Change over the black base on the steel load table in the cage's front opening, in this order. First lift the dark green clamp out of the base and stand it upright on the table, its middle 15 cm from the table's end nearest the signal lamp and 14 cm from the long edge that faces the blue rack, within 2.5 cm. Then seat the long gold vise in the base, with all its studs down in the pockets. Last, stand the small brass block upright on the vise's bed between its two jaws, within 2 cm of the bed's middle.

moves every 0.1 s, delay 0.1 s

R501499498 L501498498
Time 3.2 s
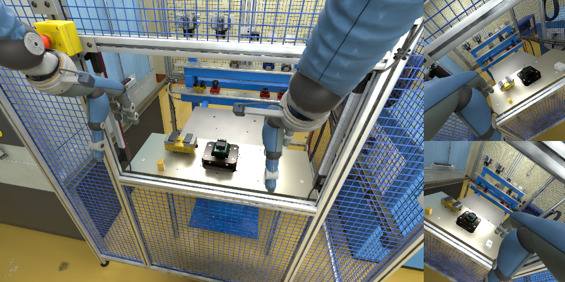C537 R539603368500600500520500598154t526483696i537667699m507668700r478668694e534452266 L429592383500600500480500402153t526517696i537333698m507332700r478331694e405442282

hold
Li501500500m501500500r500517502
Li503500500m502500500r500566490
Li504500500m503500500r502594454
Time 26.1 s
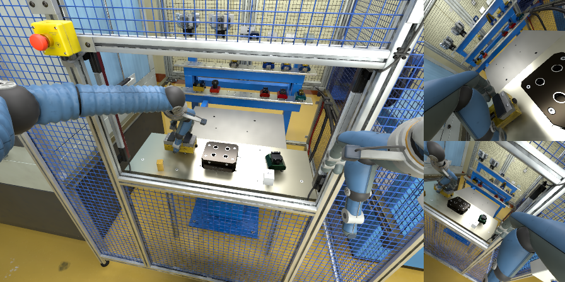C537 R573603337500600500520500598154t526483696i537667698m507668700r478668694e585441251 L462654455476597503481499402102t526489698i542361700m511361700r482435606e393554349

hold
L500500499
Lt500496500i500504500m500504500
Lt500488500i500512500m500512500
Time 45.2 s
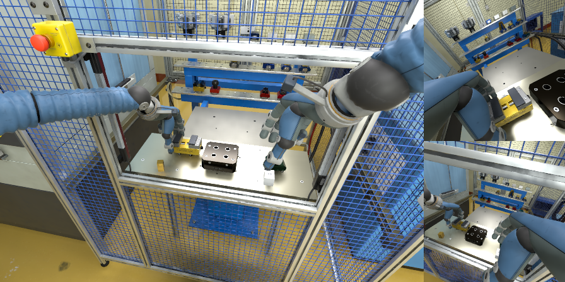C537 R538595371467594507520500598098t527513698i542637700m512637700r482565607e595452270 L456651452510600499484500401097t526487698i541364700m511363699r481435606e373556340

L500498498
hold
hold
R501500498e501508507 Le507504504
R501503498e501510507 L501497498
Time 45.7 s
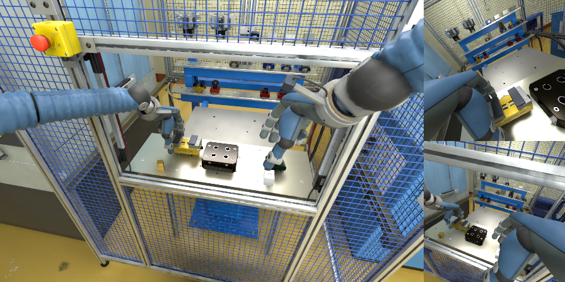C537 R538595371467594507520500598098t527513698i542637700m512637700r482565607e595452270 L456651452510599499484500401097t526487698i541364700m511363699r481435606e373556339

R501507498500500501500e500513507 Le507508504
R501510499e497515507 Le506510504
R501513499e496518507 Le506511504
R501516499e496521506 Le505513503
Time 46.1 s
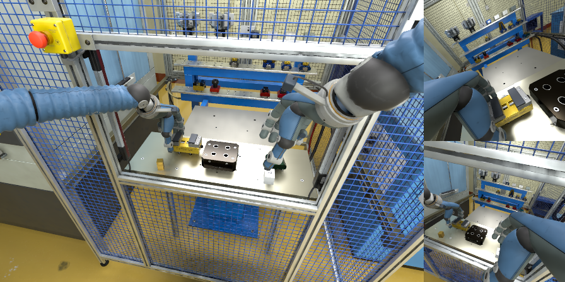C537 R538595371466594507520500598098t527513698i542637700m512637700r482565607e596452270 L456647452510600499484500401097t526487698i541364700m511363699r481435606e372554339

R501518498e496523506 L501497498e505515503
R501521498e496526506 Le505516503
R501523498e496528506 Le505517503
R501525498e496530507 Le505518503
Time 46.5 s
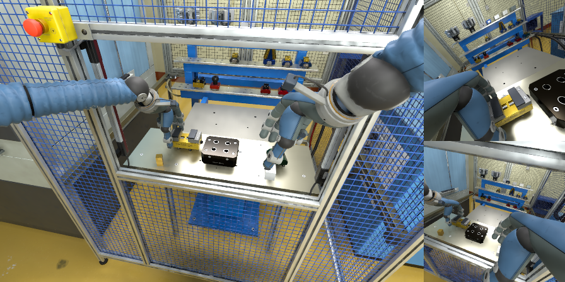C537 R538595371466594507520500598098t527513698i542637700m512637700r482565607e596453270 L456640452510599499484500401097t526487698i541364700m511363699r481435606e371552339

R501525498e497530507 Le505519503
R501525498e497530508 Le506518504
R501526498e498530508 Le506517504
R501526498e497530508 Le506518504
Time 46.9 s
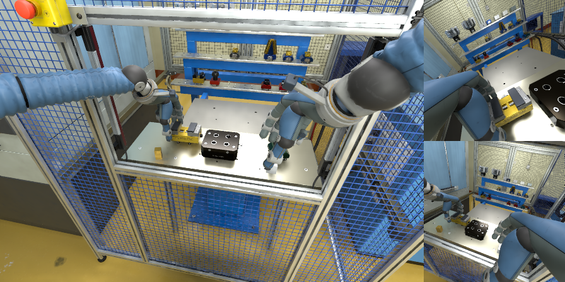C537 R538595371466594507520500598098t527513698i542637700m512637700r482565607e596452271 L456630452510599499484500401097t526487698i541364700m511363699r481435606e370547339

R501525499e496530507 Le506518504
R501523499e495528505 Le506518504
R501521499e494526505 L501499498e507518504
R501519498e495524505 Le507516504
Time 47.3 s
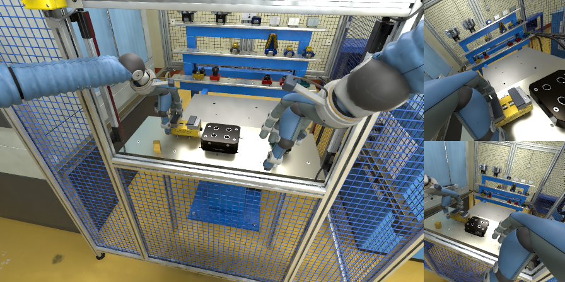C537 R538595371466594507520500598098t527513698i542637700m512637700r482565607e596452270 L456622452510600499484500401097t526487698i541364700m511363699r481435606e369543338

R501516498e496521506 Le507514504
R501513498e496518506 Le508511504
R501510499e496514507
R501506499e496510507 L501498499
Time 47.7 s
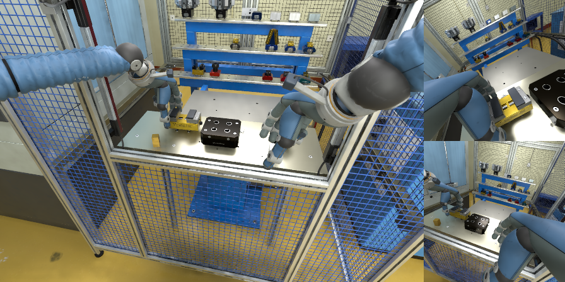C537 R538595371466594507520500598098t527513698i542637700m512637700r482565607e596453270 L456616452510599499484500401097t526487698i541364700m511363699r481435606e369541338

Re496507507
hold
hold
hold
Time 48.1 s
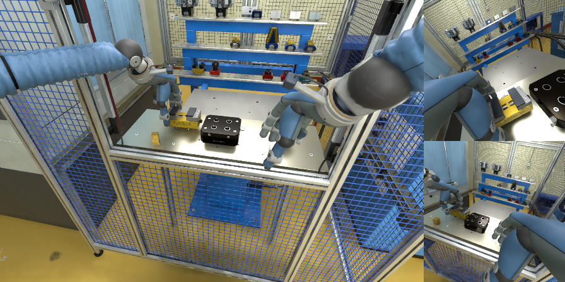C537 R538595371466594507520500598098t527513698i542637700m512637700r482565607e596452270 L456615453510600499484500401097t526487698i541364700m511363699r481435606e369540338

R494500509501500501500
R486501521501500503500
R476503536501499506500
R470504547501499507500
R467504553502499508500
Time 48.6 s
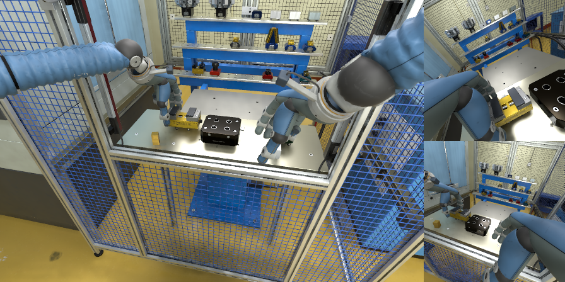C537 R531596382461592506519501598098t527513698i542637700m512637700r482565607e593457278 L456615453510600499484500401097t526487698i541364700m511363699r481435606e369540339

R466503555503500509500
R465502554504500509500
R465503555504500509500
R464504555504500509500
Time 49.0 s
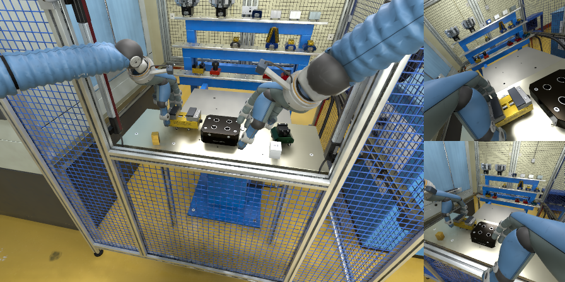C537 R520597398454589506517502599098t527513698i542637700m512637700r482565607e588467291 L456615452510600499484500401097t526487698i541364700m511363699r481435606e369540338

R464505555504500509500
R464506555504501508500
R464507555
R463508555 L501498498
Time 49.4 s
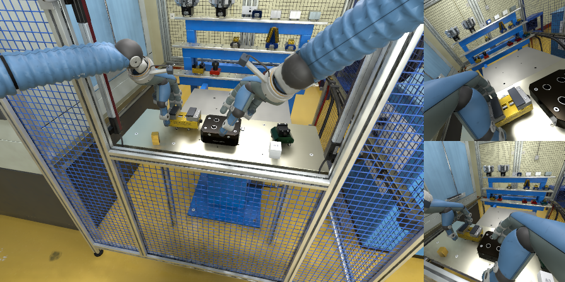C537 R508599417446584506515502599098t527513698i542637700m512637700r482565607e579478303 L456615452510600499484500401097t526487698i541364700m511363699r481435606e369540338

R462509554
R462509553
R463509551
R468507543
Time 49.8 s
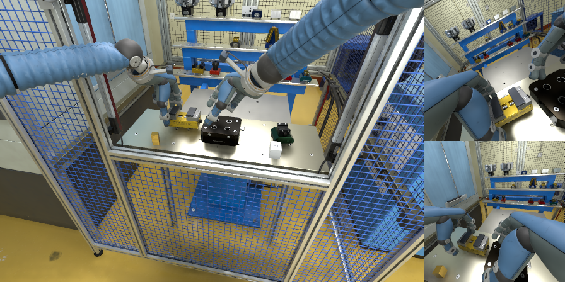C537 R496603436445583506515503599098t527513698i542637700m512637700r482565607e555491310 L456615452510600499484500401097t526487698i541364700m511363699r481435606e370540338

R475504533
R485501519
hold
hold
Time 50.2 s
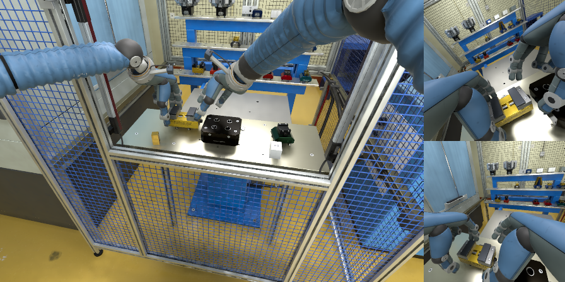C537 R487605447445583506515502599098t527513698i542637700m512637700r482565607e545501313 L456615452510600499484500401097t526487698i541364700m511363699r481435606e370540337

hold
R502498498
hold
R499505499e499519508 L502501499
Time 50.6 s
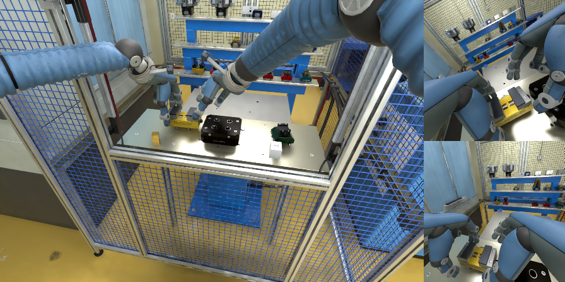C537 R487605448445583509517500599098t527513698i542637700m512637700r482565607e545500313 L456615452510600499484500401097t526487698i541364700m511363699r481435606e370540338

R494515500e499528511 L503503500
R491524501 L504507501499501500500
R489528501 L504508502
R490526500 L503507502
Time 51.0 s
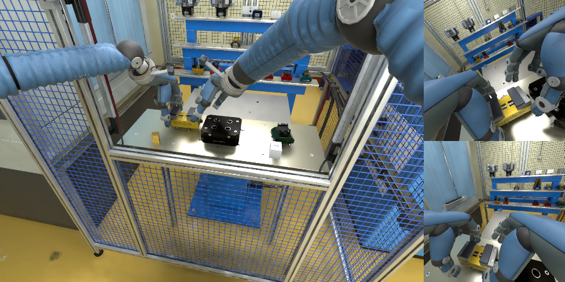C537 R484612449445583509517500599098t527513698i542637700m512637700r482565607e545506315 L457618453510599497483499402097t526487698i541364700m511363699r481435606e371541339

R493522499
R496516498
hold
R501502498 L501498498
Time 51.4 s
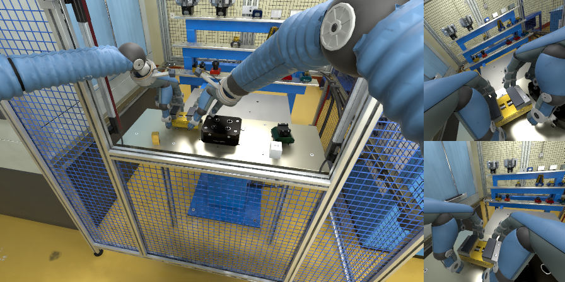C537 R481618449445583509517500599098t527513698i542637700m512637700r482565607e544511317 L458619453510599497483499402097t526487698i541364700m511363699r481435606e372541339

hold
Rt500508500i500491500m499492500 Lt500491500i500508500m500508500
Rt500511500i500488500m499488500 Lt500487500i500511500m500512500
Rt500511500i500488500m500488500 Lt500488500i500511500m500512500
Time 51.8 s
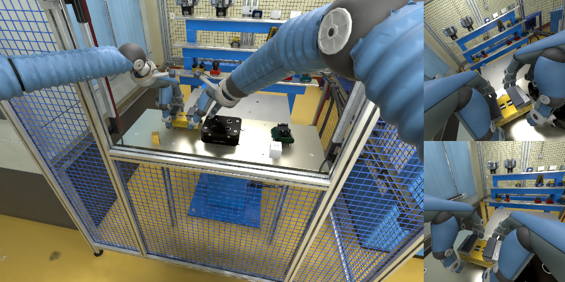C537 R481619449446583510517500599085t527519698i542630700m511630700r482565607e544512317 L458619453510599497483499402084t527480698i541371700m511370700r481435606e372542339

Rt500510500i500488500m500488500 Lt500490500i500512500m500512500
Rt500509500i500488500m500488500 Lt500491500i500512500m500512500
Rt499509500i500488500m500488500 Lt500492500i500513500m500512500
Rt499498500i500499500m500498500 Lt500502500i500501500m500502500
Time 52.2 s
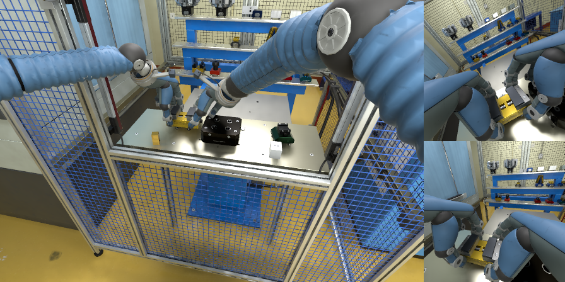C537 R482619449446583510517499599065t527528698i542618700m511618700r482565607e544512317 L458619453510599497483499402064t527472698i541382700m511382700r481435606e372541339

Rt500507498i499497499m500497498r500500498 Lt500493499i500503499m500502499r500500498
R502500496500500501500t501517497i499493498m500494497r500500495 Lt501482497i499507498m500506497r500500495
R502500496t502525496i499489498m499490497 Lt502475496i499511498m500510497
Rr500500495 Li499511498r500500495
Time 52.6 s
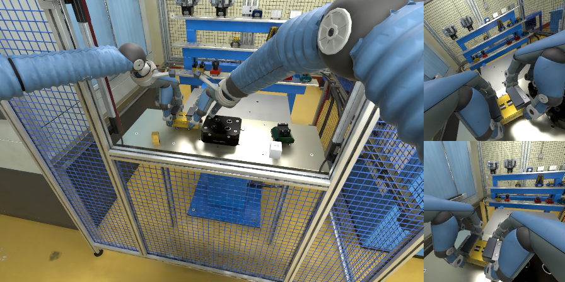C537 R481619449446583510517499599063t527529698i542617700m511617699r481565603e544512317 L458619453510599497483499402062t527471698i542383700m511383699r481435602e372541339

Rt502525496i499486498m499487497r500500495 Lt502475496i499514498m499513497r500499495
R502500497m500487497
Rr500501496 Lr500499496
Rr500501496 Li499514497r500499496
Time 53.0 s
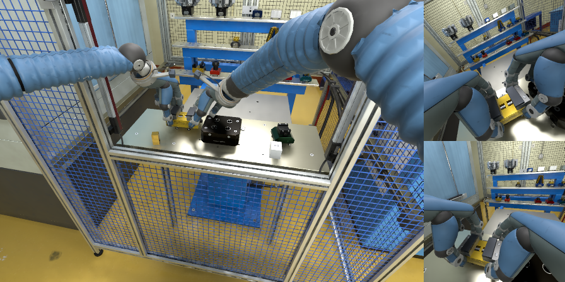C537 R481619449445583510517499599062t527529698i542617700m511617699r481565599e544512317 L458619453510599497483499402062t527471698i542383700m511383700r481434597e372542339

hold
Rr500501496 Lr500499496
hold
R502500496r500501496 Lr500498497
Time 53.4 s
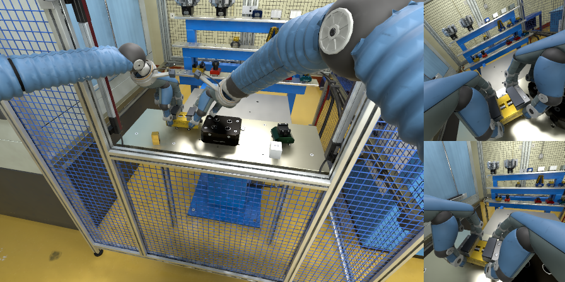C537 R482619449445583510517499599062t527529698i542616700m511617699r481567594e544512317 L458619453510599497483499402062t527471698i542384700m511383700r481433592e372541339

hold
Rr500502497 L501497498
R502498496 L501495498
R502496496 L501493498
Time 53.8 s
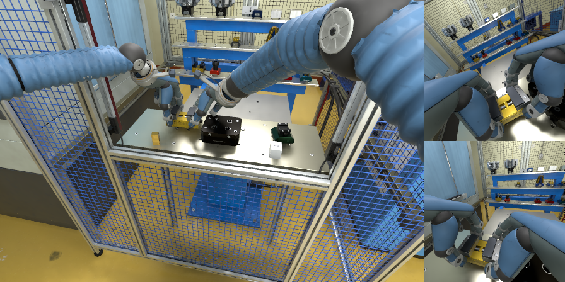C537 R482619449445583510517499599062t527529698i542617700m511617700r481569591e544512317 L458619453510599497483499402062t527471698i542384700m511383700r481431590e372541339

R502492496 L501490498
R502489497 L501487498
R502485497 L501483498
R502482498e497507501 L501480498
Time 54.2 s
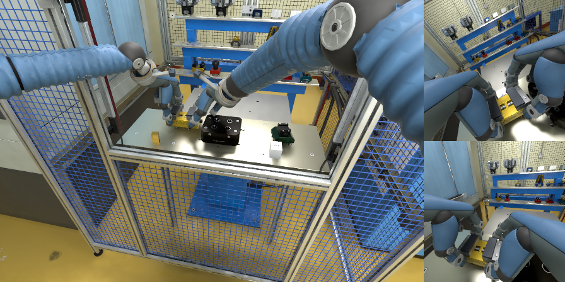C537 R481617448445583510517500599062t526529698i542617700m511617700r481569590e544510316 L457617452510599497483499402062t526472698i542384700m511384700r481431590e372540338

R503484498 L502482498
hold
R504492498 L502490499
hold
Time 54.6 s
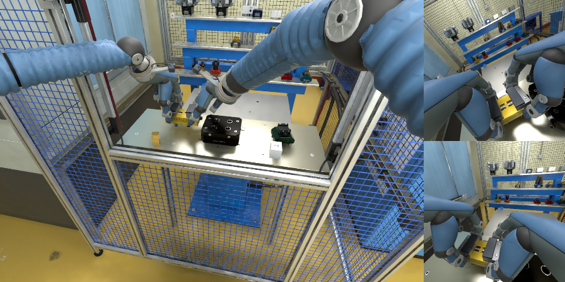C537 R481615448445583510517500598062t526529698i542616700m511617700r481569590e545508315 L458615452510599497483499401062t526472698i542384700m511384700r481431590e372539338

hold
R503495497
hold
R503494497 L501492498
R503487497 L501485499
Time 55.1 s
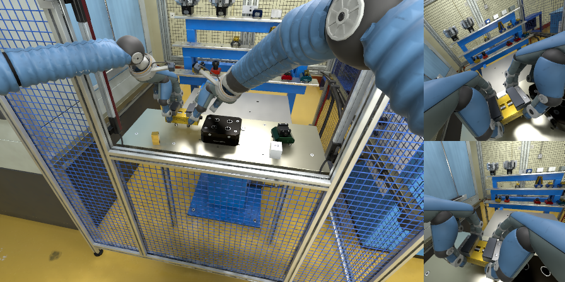C537 R481614448445583510517500598062t526529698i542616700m511617700r481569590e545508315 L458614452510599497483499401062t526472698i542384700m511384700r481431590e372539338

R504478497 L502476498
R506470496 L504468497
R511468494 L508466495e511495506
R521474490 L519472491
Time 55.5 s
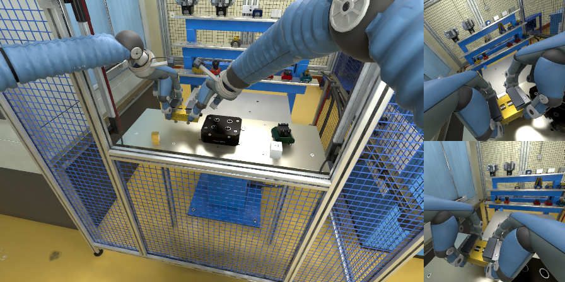C537 R482608448445583510518500598062t526529698i542617700m511617700r481569590e545502313 L458608452510599498483499401062t526472698i542384700m511384700r481431590e372536337

R532482487 L529481488
R540490484 L538489485
R543494483 L542492483
R544495482 L542494482500501500500
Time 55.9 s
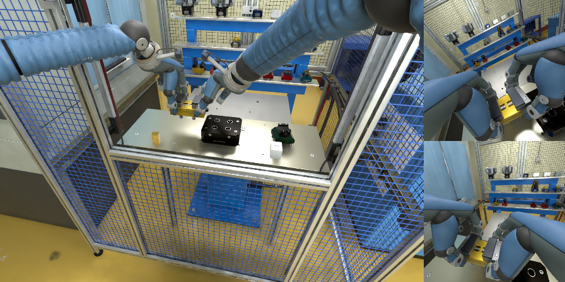C537 R491604445445583511518499598062t526529698i542617700m511617700r481569590e556495312 L468603449510599498483500402062t526472698i542384700m511384700r481431590e376534340

R543496481499500500500 L541495482
R543497480 L541497481e526505513
R543497480t504525495 L541497482499501499500
R543498481498500500500 L542497482499502499500
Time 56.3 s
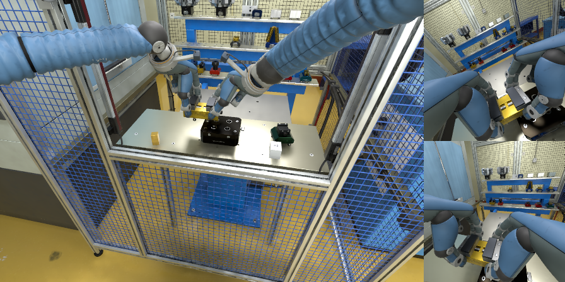C537 R505603439446583512519498598062t526529698i542617700m511617700r481569590e571489310 L481603443510599498482500402062t526472698i542384700m511384700r481431590e381534343

R541498481498500500500 L540497483
R536498484 L534497485
R528497487499500500500 L527496488500501499500
R517497491 L516496492t503474495m500512496
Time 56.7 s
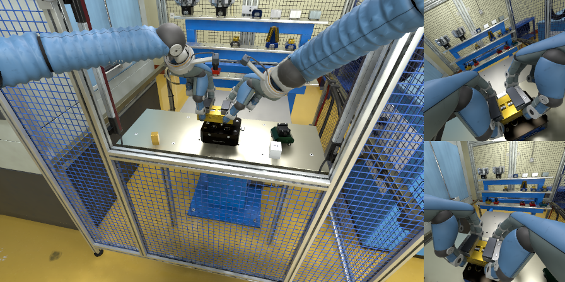C537 R517604433446583512520499598062t527529698i542617700m511617700r481569590e583487307 L493604438510599497480499402062t526472698i542384700m511384700r481431590e387533345

hold
hold
R501496498
hold
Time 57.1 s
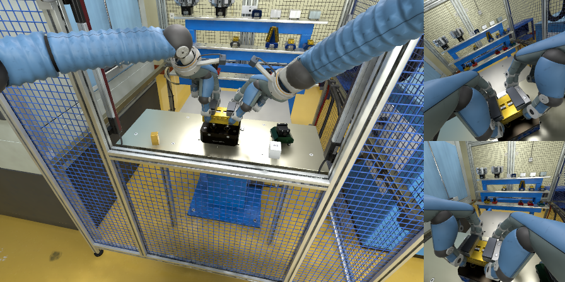C537 R520604432446583511520500598062t527529698i542617700m511617700r481569590e584487307 L496604437511599497480499402062t527472698i542384700m511384700r481431590e388533346

hold
hold
hold
R502496497 L502494498
